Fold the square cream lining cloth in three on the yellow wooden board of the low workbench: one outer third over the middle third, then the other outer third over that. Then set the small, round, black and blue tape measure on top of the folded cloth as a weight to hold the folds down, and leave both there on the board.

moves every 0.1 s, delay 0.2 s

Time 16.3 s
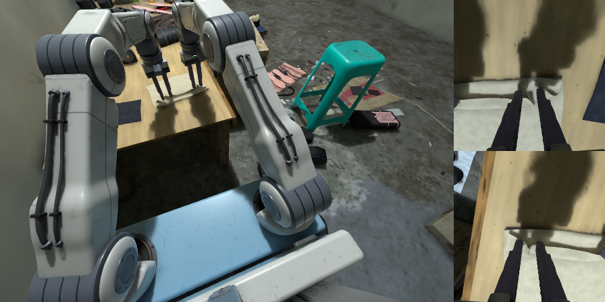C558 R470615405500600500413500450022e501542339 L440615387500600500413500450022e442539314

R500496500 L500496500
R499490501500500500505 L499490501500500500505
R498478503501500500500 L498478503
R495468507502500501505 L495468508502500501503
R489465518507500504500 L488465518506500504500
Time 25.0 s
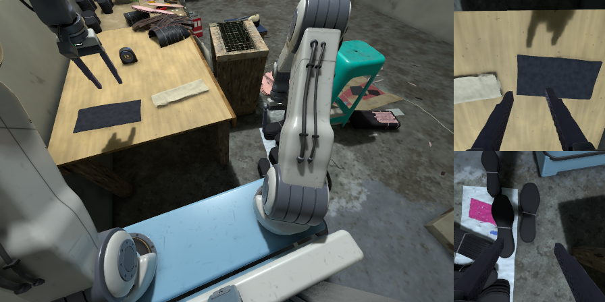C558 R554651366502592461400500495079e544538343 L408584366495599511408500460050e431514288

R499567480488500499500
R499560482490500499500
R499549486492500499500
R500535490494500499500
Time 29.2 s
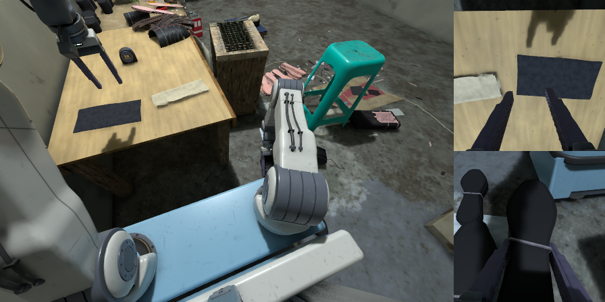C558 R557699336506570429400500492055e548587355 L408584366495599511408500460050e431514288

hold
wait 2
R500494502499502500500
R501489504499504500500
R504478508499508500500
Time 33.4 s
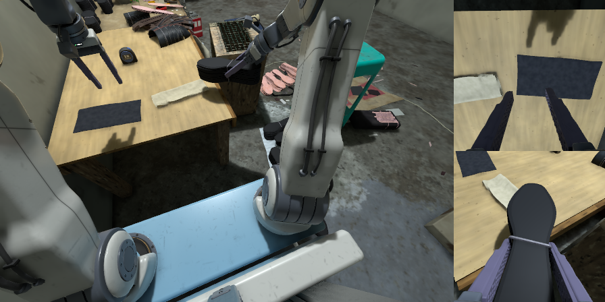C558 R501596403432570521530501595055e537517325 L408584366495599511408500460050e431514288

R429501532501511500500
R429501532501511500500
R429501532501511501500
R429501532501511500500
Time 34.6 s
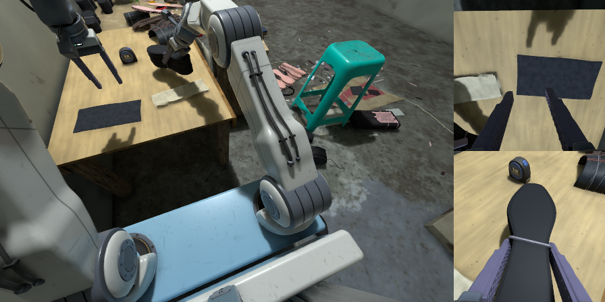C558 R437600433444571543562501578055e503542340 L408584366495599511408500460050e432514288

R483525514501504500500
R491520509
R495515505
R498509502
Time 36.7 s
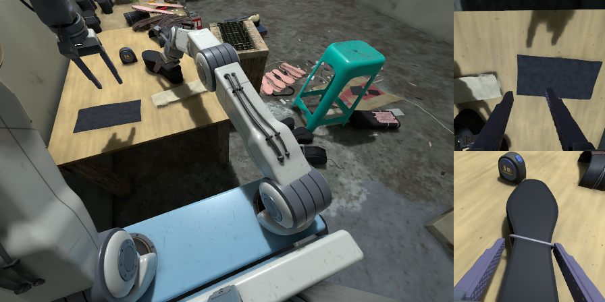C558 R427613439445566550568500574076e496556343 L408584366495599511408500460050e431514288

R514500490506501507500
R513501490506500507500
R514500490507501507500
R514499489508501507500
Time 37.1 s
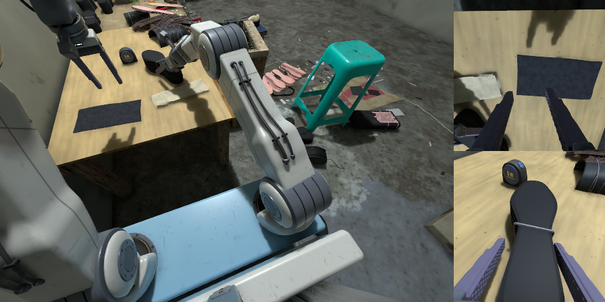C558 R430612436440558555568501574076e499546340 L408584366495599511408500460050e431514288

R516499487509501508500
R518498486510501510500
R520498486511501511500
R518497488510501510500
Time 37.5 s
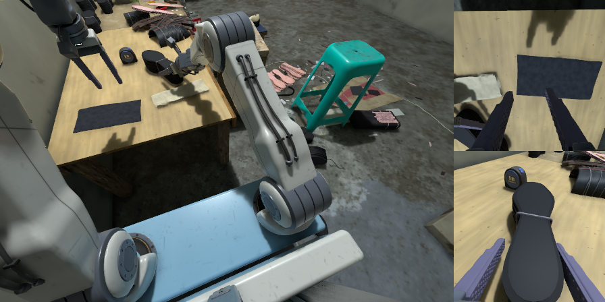C558 R434613432436550558568501574076e501541339 L408584366495599511408500460050e431514288

R514498491508501507500
R508498495
hold
R502499499501500501500
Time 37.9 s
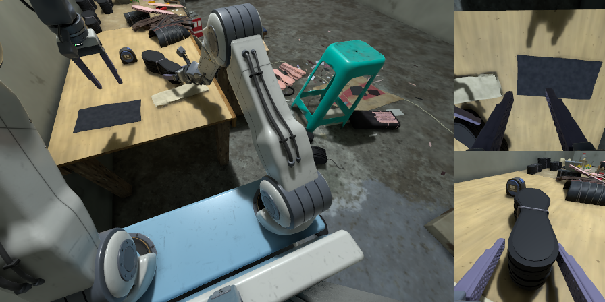C558 R439613427432537563568500573076e504538338 L408584366495599511408500460050e431514288

R501500500500500500460
R500500500500500500460
R499500500500500500460
R499500500500500500490
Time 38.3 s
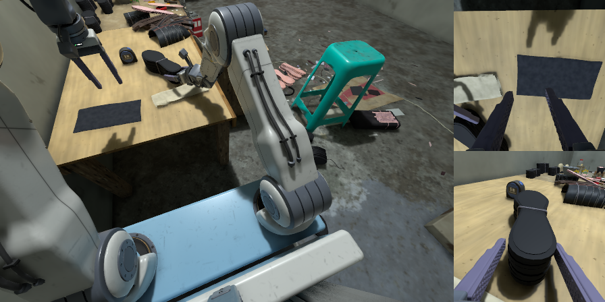C558 R440612427431534564568500573063e505538338 L408584366495599511408500460050e431514288

R499500500500500500490
R499500500500500500490
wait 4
R497500504
R493500510500501500500
R486499521500503500500
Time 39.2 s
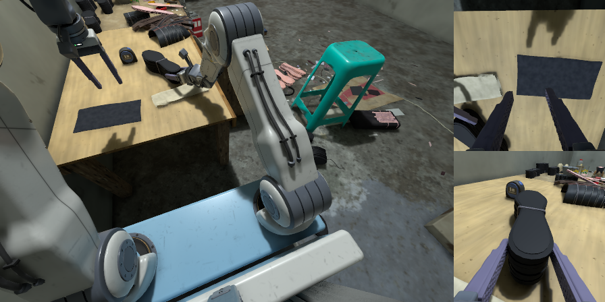C558 R440612427432534564568500573060e504538338 L408584366495599511408500460050e431514288

R479499532500505500500
R472499538500506501500
R468498539500506501500
R466498537501506501500
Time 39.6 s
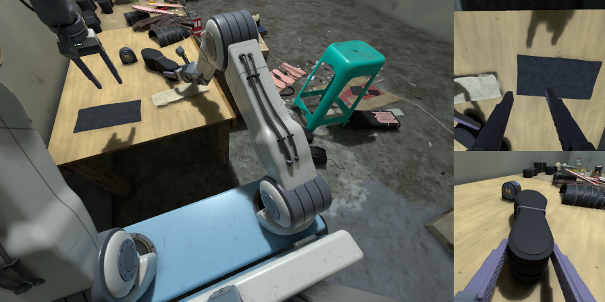C558 R437613433434535566570500571061e503541339 L408584366495599511408500460050e431514288

R464498535501506501500
R464498531501506501500
R465499527500505501500
R470499520
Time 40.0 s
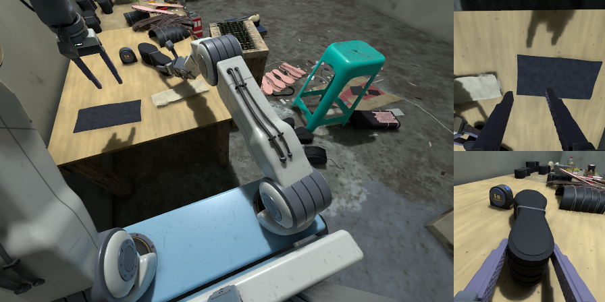C558 R426613445438535571575500566061e497553342 L408584366495599511408500460050e432514288

R477499516501503501500
R483499511
R487498507501502500500
R488498503e494521499 Le500500501
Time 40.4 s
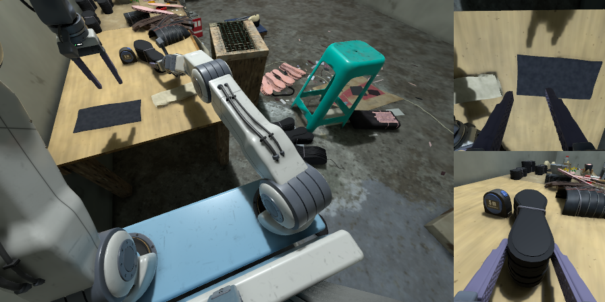C558 R418613451441535573578500563061e491567344 L408584366495599511408500460050e431514288

R486498498
R482499493500499501500
R479498488500497501500
R475498485500494501500
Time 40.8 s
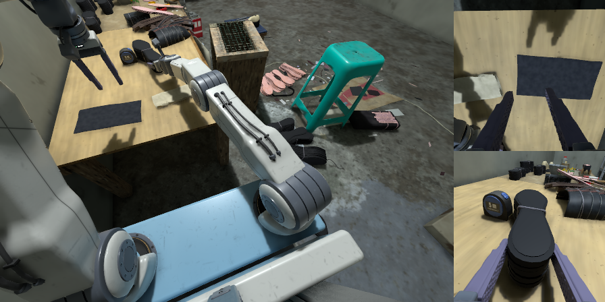C558 R415613452443535575579499561061e489574344 L408585366495599511408500460050e431514288

R474498483500493501500
R474498482500492501500
R475498481500493501500
R475498480500492501500
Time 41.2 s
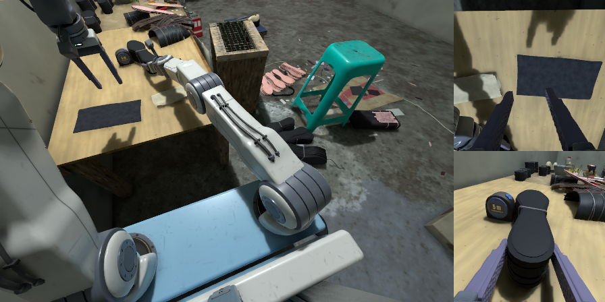C558 R408613448441534573578500563060e486575342 L408584366495599511408500460050e431514288

R475498479500490501500
R478498481500488501500
R483498483500486501500
R486498483501485501500
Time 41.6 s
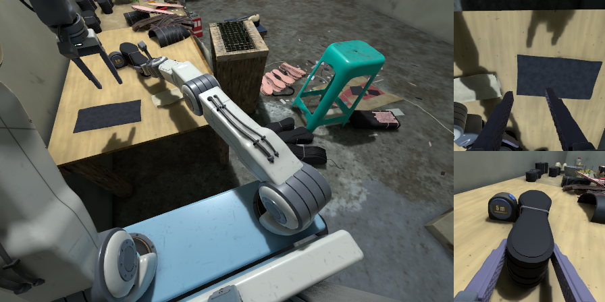C558 R401613442436535569573500568060e484575340 L408584366495599511408500460050e431514288

R487498482501484501500
R489498480501483501500
R491498479500484501500
R493498479500485501500
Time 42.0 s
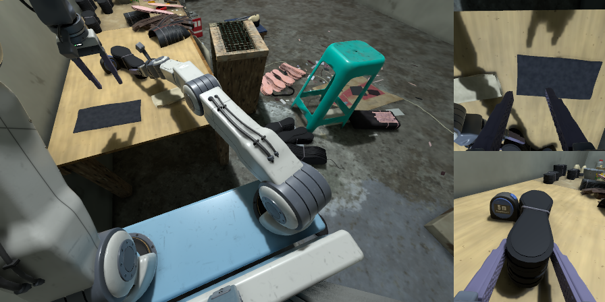C558 R397613437427535559563500578060e484575341 L408584366495599511408500460050e431514288

R493498478500485501500
R496498479500485501500
R497498478500484500500
R498498480500485501500
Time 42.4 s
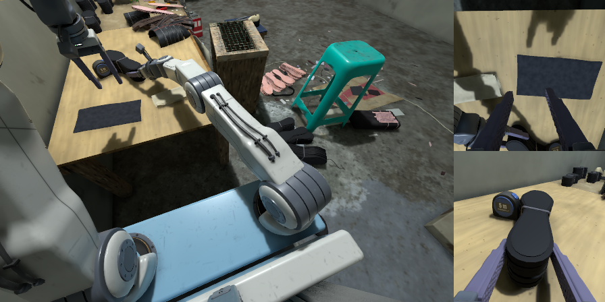C558 R394613431419535548551500586060e486574342 L408584366495599511408500460050e431514288

R499498484501488501500
hold
hold
hold
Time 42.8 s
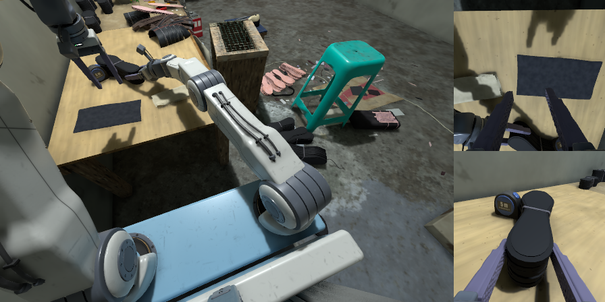C558 R394613426414535537539500592060e487573343 L408584366495599511408500460050e431514288

R499499498500498500500
hold
hold
hold
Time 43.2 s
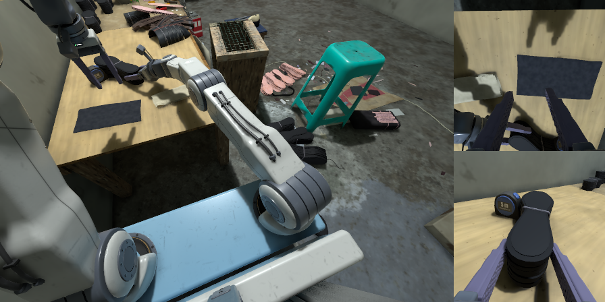C558 R393612425413535535537500593060e488573343 L408584366495599511408500460050e431514288

hold
R502499501500501501500
R504499504500503501500
R511498508500507501500
R520498513500511500500
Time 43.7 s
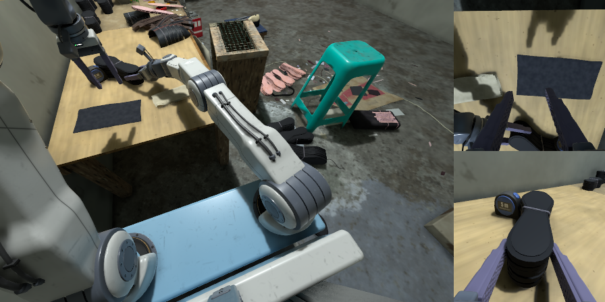C558 R393612425413534535537500593060e488573343 L408584366495599511408500460050e431514288

R532499513500514500500
R543499511500515500500
R550499506501513500500
R553499502500512500500
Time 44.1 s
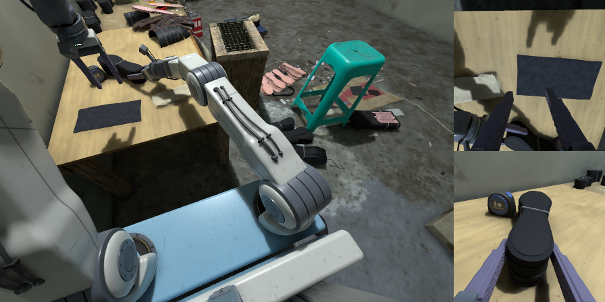C558 R398612427416534542544500590060e489566342 L408584366495599511408500460050e431514288

R554499500500511500500
R554500499500510500500
R555500499500510500500
R553499498500510500500
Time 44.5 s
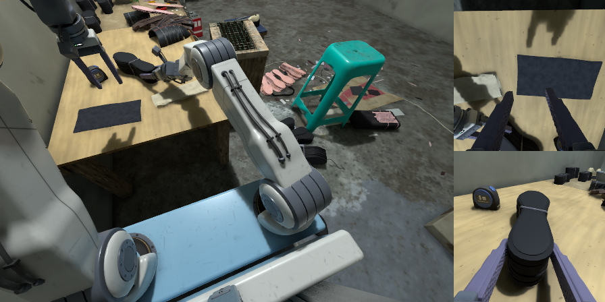C558 R413612428421534552555500584060e494552341 L408584366495599511408500460050e432514288

R551499498500510500500
R548500499500509500500
R539500499500508500500
R529500499500505500516
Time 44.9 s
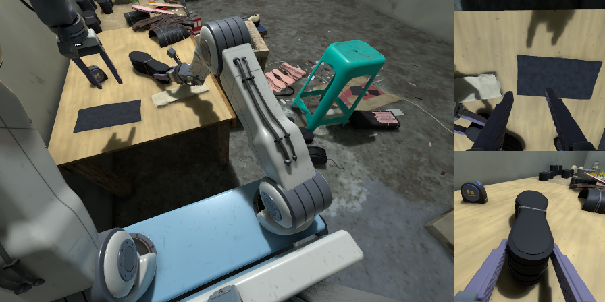C558 R429612427427534559563500578061e500543339 L408584366495599511408500460050e431514288

R518499500500504500500
hold
hold
R500500500
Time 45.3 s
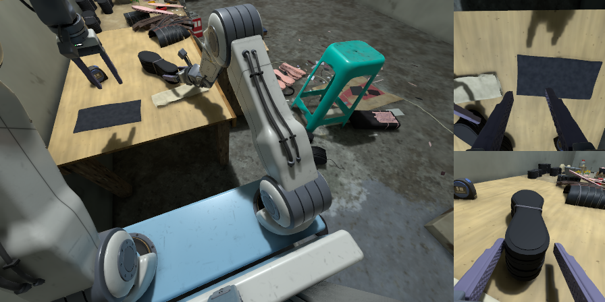C558 R440613426431534564568500574076e504539338 L408584366495599511408500460050e431514288

R497500502499500499500
R494501504497500497500
R489501509494500494500
R485502513492500491500
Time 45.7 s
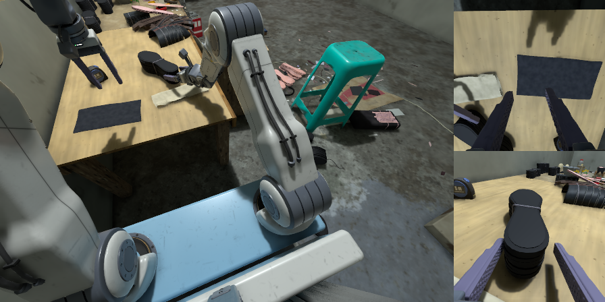C558 R440612427431535564568500573077e504538338 L408584366495599511408500460050e431514288

R483501515490500490500
R483501516490500489500
R485500514491500490500
R488500514493501491500
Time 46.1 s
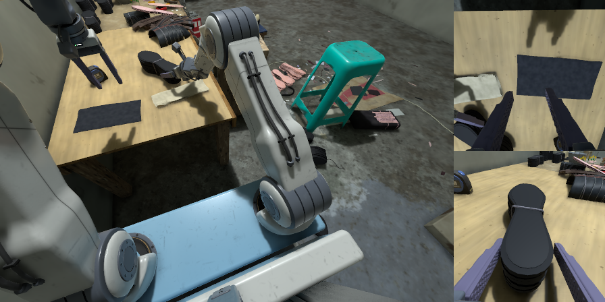C558 R436613430434546560568501574076e503540338 L408584366495599511408500460050e431514288

R489499512494500492500
R489500512494500493500
R488499511494500493500
R489501512493501492500
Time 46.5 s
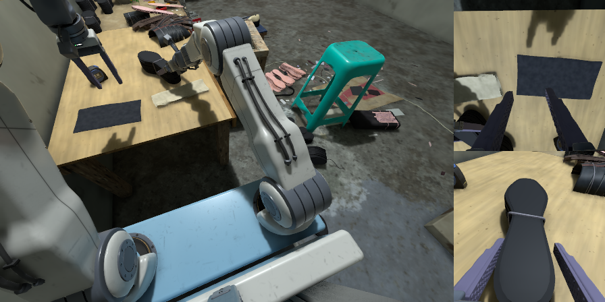C558 R431613435439556556568500574076e500544340 L408584366495599511408500460050e431514288

R489501512493501492500
R492501512494501492500
R495502510495502493500
R497501507496502495500
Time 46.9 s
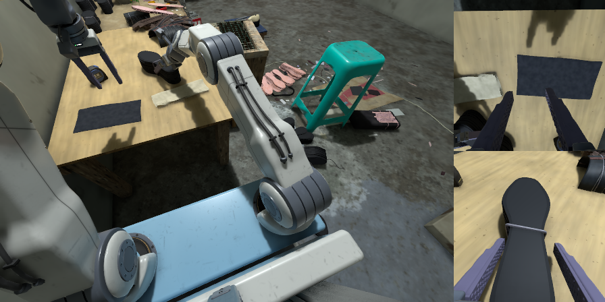C558 R427612438443564551567500574076e497552342 L408584366495599511408500460050e431514288

hold
hold
hold
R501500502500500500460
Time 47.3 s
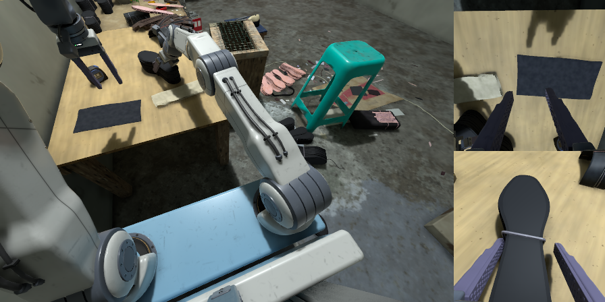C558 R426613440447569549568500573077e494561344 L408584366495599511408500460050e431514288

R501500502500500500460
R503500504501501500460
R502501503501501499460
R502501502501501499490
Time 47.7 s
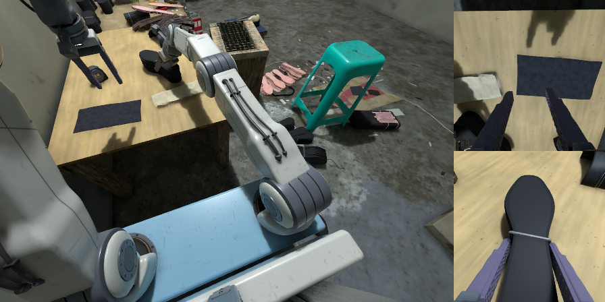C558 R426613440446569548567501574056e494563345 L408584366495599511408500460050e431514288

R502498502501501498490
R502494501501501499490
R502486501501501499490
R501478501501501499500
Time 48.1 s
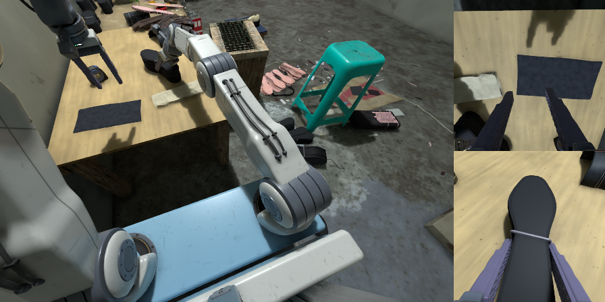C558 R426612440446569548567501574053e494563345 L408584366495599511408500460050e431514288

R499475501
R499478501
R500485500
hold
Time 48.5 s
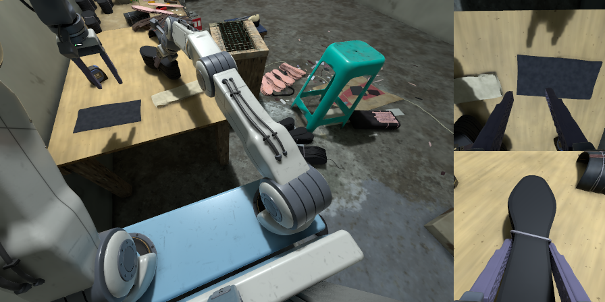C558 R426607440448570549568500573053e494563345 L408584366495599511408500460050e431514288

hold
hold
hold
hold
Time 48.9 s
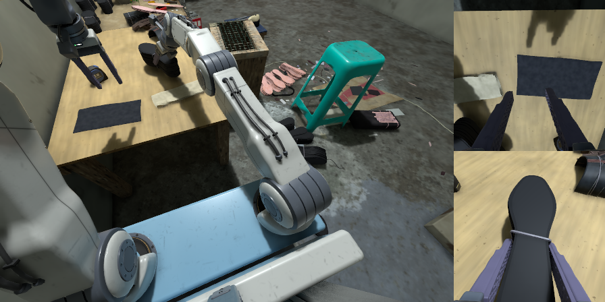C558 R426605440448570549568500573053e494562344 L408584366495599511408500460050e431514288

R499497501501500501500
R499497502
hold
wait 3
R501496499
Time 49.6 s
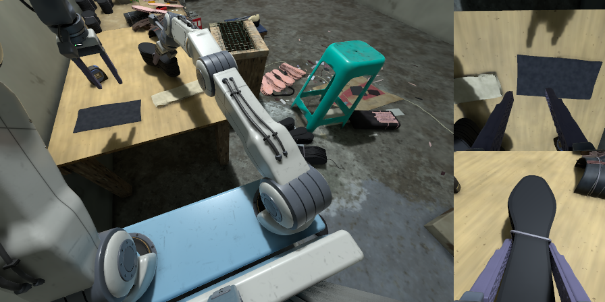C558 R426605441447570549568500573053e494562344 L408584366495599511408500460050e431514288

R504493497501499501500
R512487491501497501500
R523483485500495501500
R537481478500493500500
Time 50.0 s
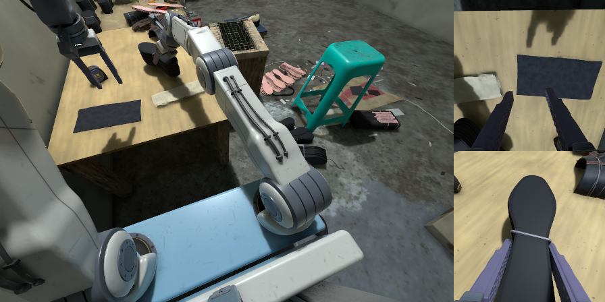C558 R427604440447569549568500574053e495561344 L408584366495599511408500460050e432514288

R551483473500491500500
R561487470500490500500
R566491469500489500500
R568494469500489501500
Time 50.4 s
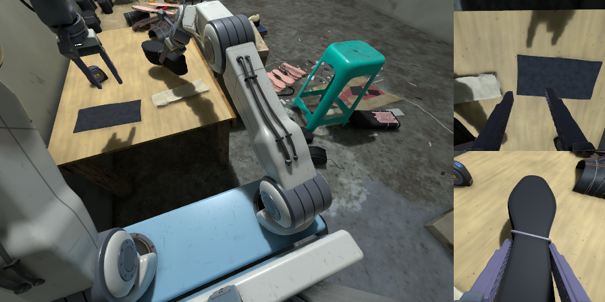C558 R438599433443569545562500579053e502543340 L408584366495599511408500460050e431514288

R568495469500489501500
R568495468501489501500
R568495468501489500500
R568495468500488500500
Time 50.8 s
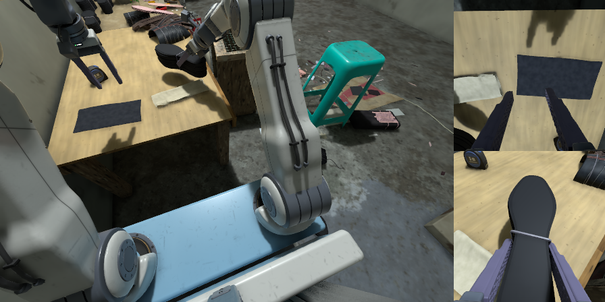C558 R458598424439569538552500585053e514529334 L408584366495599511408500460050e431514288

R569496469500488500500
R569496469500488501500
R569496469500489501500
R569495469500489501500
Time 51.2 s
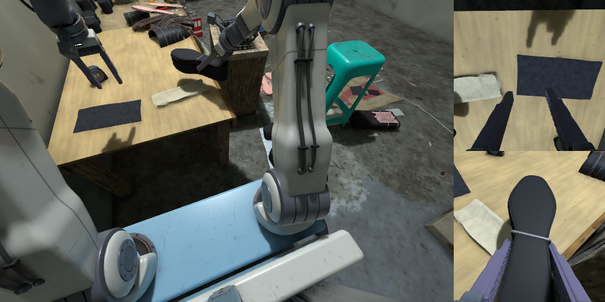C558 R479597414435570530541499591053e526521329 L408584366495599511408500460050e431514288

R569495469500489500500
R569496468500488500500
R569496468500488500500
R570496468500488501500
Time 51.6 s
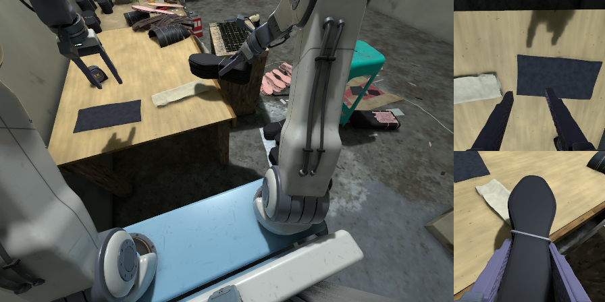C558 R500596404432569523531499595053e536517325 L408584366495599511408500460050e431514288

R570496468499489501500
R570496468499489501500
R570497468499489500500
R570501467499487500500
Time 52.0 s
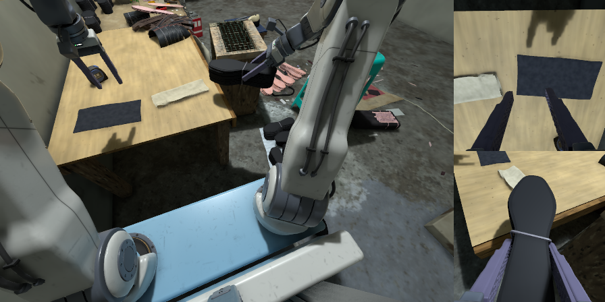C558 R521595394429569514519499598053e546517323 L408584366495599511408500460050e431514288

R569505466500485500500
R564515465499482501500
R558523465499479501500
R549533466499476501500
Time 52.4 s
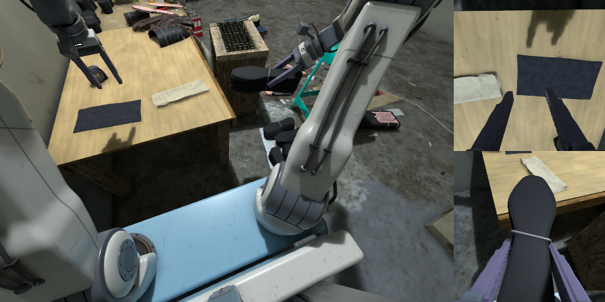C558 R542596384429570504505499600053e556519322 L408584366495599511408500460050e431514288

R540539468499475501500
R531544471499475501500
R524547473499475500500
R519548475500475500500
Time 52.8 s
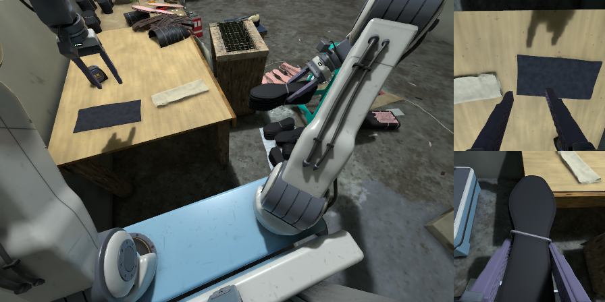C558 R557605373430570487480499598053e565527326 L408584366495599511408500460050e431514288

R515549477500474500500
R512549477500474501500
R510550478499475501500
R508550478499475501500
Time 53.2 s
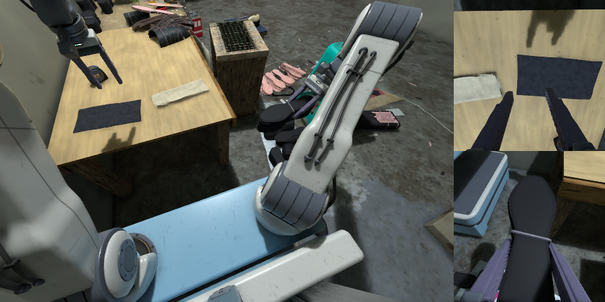C558 R562621365436570468455499589053e569537332 L408584366495599511408500460050e431514288

R506551478499475500500
R504551478500475500500
R502551478500475500500
R499551478500475500500
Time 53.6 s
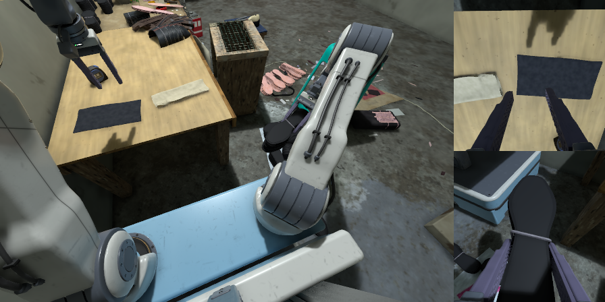C558 R565637359447570452432500573053e570546338 L408584366495599511408500460050e431514288

R497552477499475500500
R493552477499475500500
R491553478499475500500
R490553478500475501500
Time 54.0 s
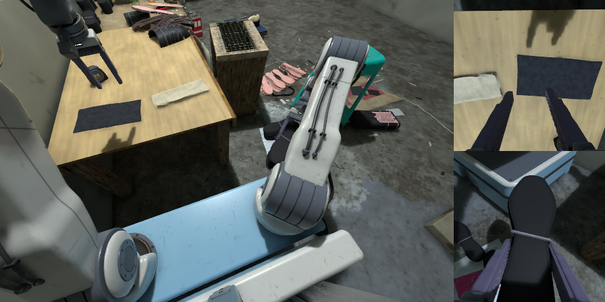C558 R564653352462570439415500553053e567555344 L408584366495599511408500460050e431514288

R489553479500475501500
R489553478500475501500
R489553479499475500500
R489554479499476500500
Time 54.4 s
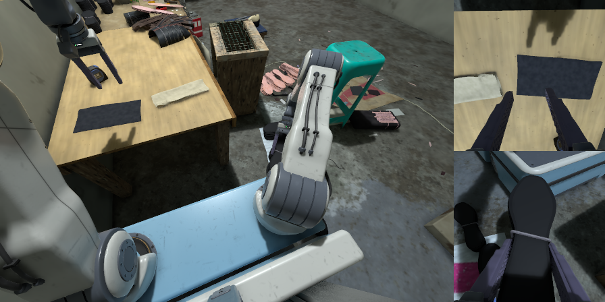C558 R561670345480570432404499528053e561563349 L408584366495599511408500460050e431514288

R490555481499478500500
R492555485499482500500
R494555489500486500500
R496552493
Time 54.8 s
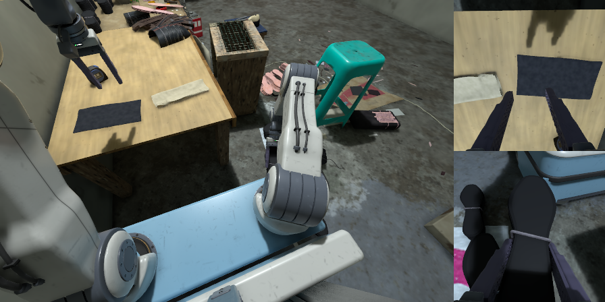C558 R558687339498570429400500502053e553575353 L408584366495599511408500460050e431514288

R497549496500495500500
R499545499
R500541499
R500533500
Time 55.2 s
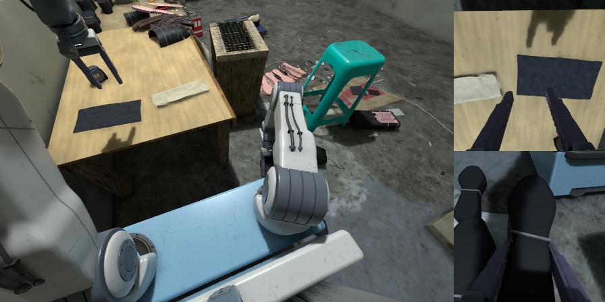C558 R556704337505570429400500493053e548589354 L408584366495599511408500460050e431514288

R500525500
R500518500
R500513500
hold
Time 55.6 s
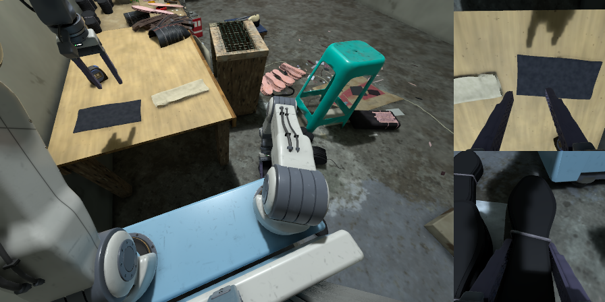C558 R556715337505570429400500492053e547602352 L408584366495599511408500460050e431514288

hold
hold
hold
R500501500499500500527
